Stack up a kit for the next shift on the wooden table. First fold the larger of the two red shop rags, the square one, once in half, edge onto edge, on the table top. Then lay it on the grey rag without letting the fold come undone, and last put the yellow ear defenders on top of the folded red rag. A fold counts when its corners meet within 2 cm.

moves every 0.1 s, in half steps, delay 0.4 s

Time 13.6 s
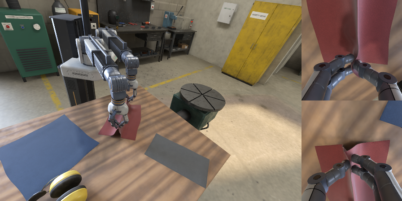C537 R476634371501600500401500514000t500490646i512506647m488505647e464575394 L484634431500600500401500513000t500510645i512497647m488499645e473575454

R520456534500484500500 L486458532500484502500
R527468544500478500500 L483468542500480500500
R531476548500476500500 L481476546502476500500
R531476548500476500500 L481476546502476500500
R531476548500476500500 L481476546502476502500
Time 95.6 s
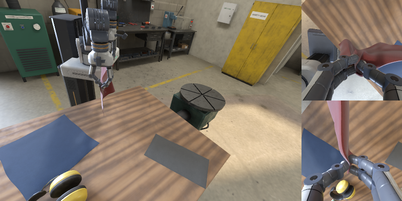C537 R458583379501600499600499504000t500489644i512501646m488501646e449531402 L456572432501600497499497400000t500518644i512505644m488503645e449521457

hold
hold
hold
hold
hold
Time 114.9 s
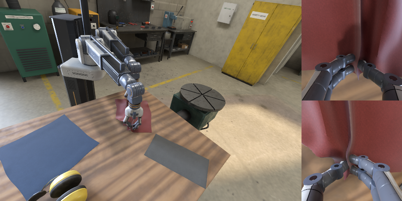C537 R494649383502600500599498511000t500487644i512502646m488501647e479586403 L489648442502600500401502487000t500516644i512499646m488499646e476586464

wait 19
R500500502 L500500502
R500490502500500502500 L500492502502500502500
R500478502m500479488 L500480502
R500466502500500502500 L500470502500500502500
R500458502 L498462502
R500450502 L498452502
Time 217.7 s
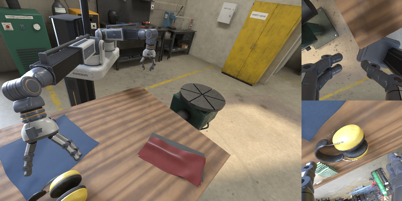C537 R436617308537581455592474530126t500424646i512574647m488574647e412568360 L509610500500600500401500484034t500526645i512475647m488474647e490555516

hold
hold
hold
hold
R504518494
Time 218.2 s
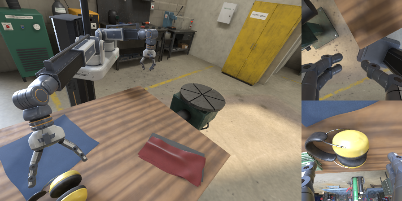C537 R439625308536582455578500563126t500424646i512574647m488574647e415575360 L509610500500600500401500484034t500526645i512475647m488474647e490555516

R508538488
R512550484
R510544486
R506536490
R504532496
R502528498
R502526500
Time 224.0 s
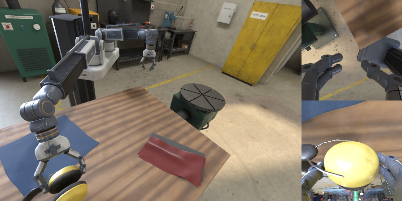C537 R443632304536582455578500563090t500445646i512552647m488553647e419582356 L509610500500600500401500484034t500526645i512475647m488474647e490555516

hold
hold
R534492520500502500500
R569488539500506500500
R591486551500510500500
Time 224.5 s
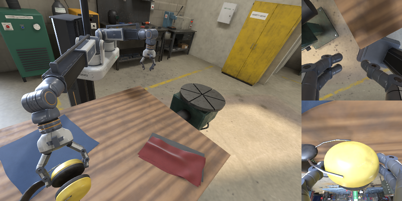C537 R446625306537581455578500563090t500445646i512552647m488553647e422575358 L509610500500600500401500484034t500526645i512475647m488474647e490555516

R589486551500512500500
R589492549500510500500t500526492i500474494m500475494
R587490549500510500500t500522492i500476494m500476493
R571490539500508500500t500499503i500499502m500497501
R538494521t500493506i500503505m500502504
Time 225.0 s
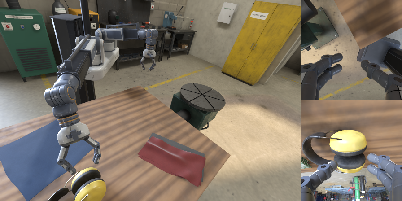C537 R459624312534581453581500559045t500470644i512532646m488533646e432574364 L509610500500600500401500484034t500526645i512475647m488474647e490555516

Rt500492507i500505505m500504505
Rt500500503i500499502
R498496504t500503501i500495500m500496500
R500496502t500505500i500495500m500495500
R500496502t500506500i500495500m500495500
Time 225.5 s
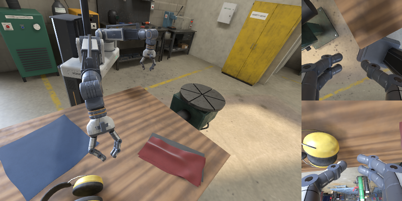C537 R475622320531581451585500553018t500483643i512518645m488519645e449573374 L509610500500600500401500484034t500526645i512475647m488474647e490555516

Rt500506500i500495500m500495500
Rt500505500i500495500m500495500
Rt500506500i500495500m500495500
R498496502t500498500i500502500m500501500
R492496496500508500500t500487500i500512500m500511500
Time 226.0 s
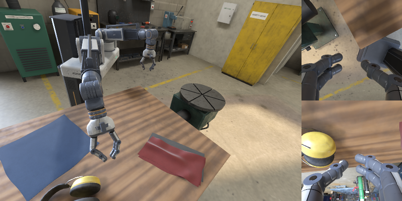C537 R476623320531582451585500553011t500486646i512513647m488514647e449573374 L509610500500600500401500484034t500526645i512475647m488474647e490555516

R484498488500516500500t500478500i500521500m500520500
R478498484500520502500t500474500i500524500m500524500
R476498482500520502500t500472500i500528500m500528500
R476498482500522500500t500472500i500529500m500529500
R476498482498522500500t500472499i500530499m500530499
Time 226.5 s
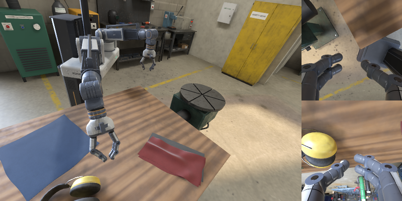C537 R475623320530582451585500552008t500487646i512512647m488513647e449573374 L509610500500600500401500484034t500526645i512475647m488474647e490555516

R478498484498522500500t500471499i500529499m500529499
R478498484498522500500t500480500i500522499m500522499
R478498484498522500500t500489500
R478498482496520500500t500494500
R478498482496520498500t500497499
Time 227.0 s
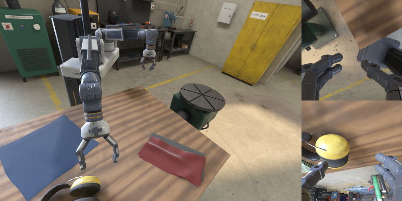C537 R469623315520582446593500536088t500447646i512552648m488552648e449573372 L509610500500600500401500484034t500526645i512475647m488474647e490555516

R476500482496522498500t500499499
R476498484496522498500
R478498484496520500500
R484498490496514500500
hold
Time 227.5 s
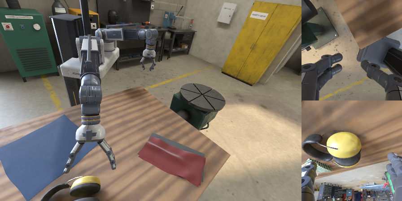C537 R463624310510581442598500518126t500425646i512574646m488574646e450574370 L509610500500600500401500484034t500526645i512475647m488474647e490555516

hold
R500496502
hold
hold
hold
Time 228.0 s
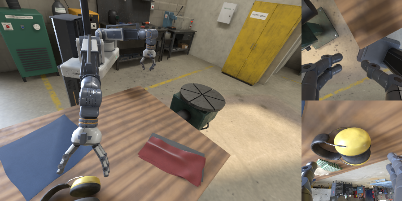C537 R459624307503579438600500504126t500425645i512574646m488574646e450576368 L509610500500600500401500484034t500526645i512475647m488474647e490555516

R500518492502490500500
R502540482504480500500
R500552478504480500500
R500548482502486500500
R502544488500492500500
R502538492
R500534494
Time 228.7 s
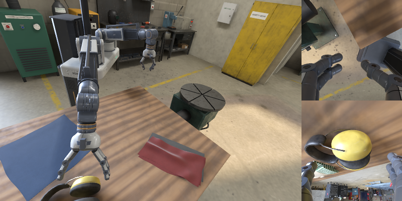C537 R459630304508580440599500513126t500425645i512574646m488574646e449579366 L509610500500600500401500484034t500526645i512475647m488474647e490555516

R500528496
R500516498
hold
hold
hold
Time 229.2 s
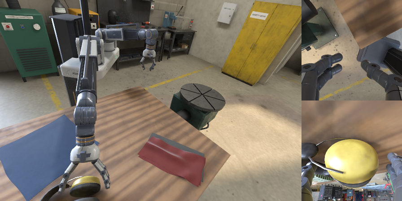C537 R460641301510580441598500517126t500425645i512574646m488574646e447588361 L509610500500600500401500484034t500526645i512475647m488474647e490555516

Rt500506500i500495500m500495500
hold
Ri500495500m500495500
Rt500504500i500495500m500495500
Ri500495500m500495500
Rt500503500i500495500m500495500
Rt500503500i500496500m500496500
Rt500503500i500496500m500496500
Rt500503500i500496500m500496500
Rt500503500i500496500m500496500
Rt500503500i500496500m500496500
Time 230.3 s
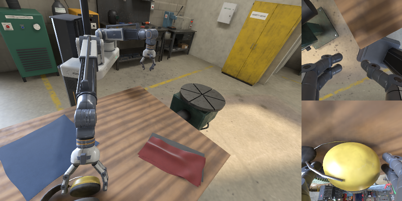C537 R460643301510580441598500517112t500434646i512563647m488563647e447591361 L509610500500600500401500484034t500526645i512475647m488474647e490555516

Rt500503500i500495500m500496500
Rt500503500i500495500m500495500
Rt500503500i500495500m500495500
Rt500503500i500495500m500495500
Rt500504500i500495500m500495500
Rt500499500i500499500m500499500
Rt500511501i500492501m500492501
Rt500524500i500483500m500483500
Rt500533498i500476499m500476499
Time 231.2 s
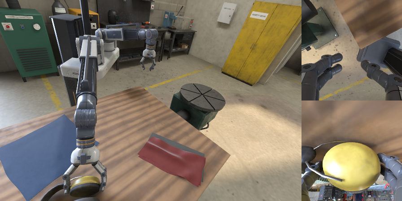C537 R460643301510580441598500517094t500442646i512553647m488553647e447591361 L509610500500600500401500484034t500526645i512475647m488474647e490555516

Rt500531498
Rt500533497i500474498m500475498
hold
Rt500532497
Rm500475498
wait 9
R500490502
R500482502
R500474504
R502470506
R508466508
R514464512
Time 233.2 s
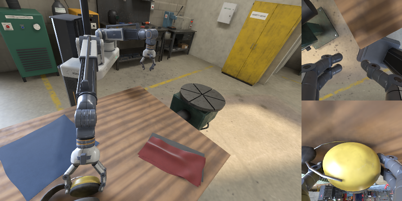C537 R460642301510580441598500517089t500445646i512551647m488551647e447590361 L509610500500600500401500484034t500526645i512475647m488474647e490555516

R518464516
R522464518
R518468514
hold
hold
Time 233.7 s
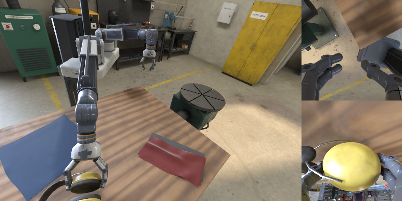C537 R461637301510580441598500517089t500445646i512551647m488551647e449585362 L509610500500600500401500484034t500526645i512475647m488474647e490555516

hold
R510494510
R522492518
R536490527
R542490531
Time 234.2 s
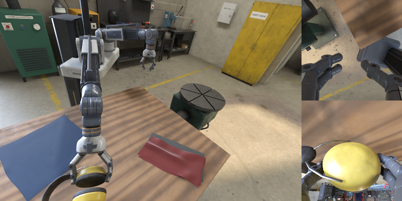C537 R465631304510580441598500517089t500445646i512551647m488551647e452581364 L509610500500600500401500484034t500526645i512475647m488474647e490555516

R551492535
R557492539500498500500
R563494543
R565494545498496500500
R567496547
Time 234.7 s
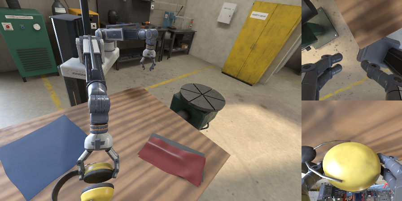C537 R472631308510580441598500517089t500445646i512551647m488551647e457580368 L509610500500600500401500484034t500526645i512475647m488474647e490555516

R565496547500496500500
R567494547500496500500
R567494547500496498500
R567494547500496498500
R565494545500496500500
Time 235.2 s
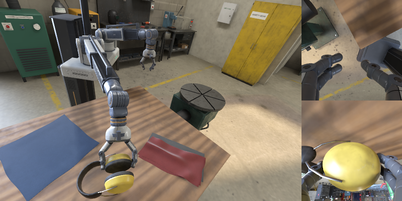C537 R487630318511580441598500519089t500445646i512551647m488551647e470580377 L509610500500600500401500484034t500526645i512475647m488474647e490555516

R565494545500496500500
R565494545500496500500
R565494547500496500500
R567494547
R567494547498496500500
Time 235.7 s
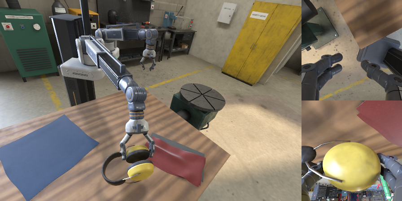C537 R505630329513580442597500522089t500445646i512551647m488551647e483580386 L509610500500600500401500484034t500526645i512475647m488474647e490555516

R565494545498496498500
R565496547500496498500
R563496545500496500500
R561498543
R553500539
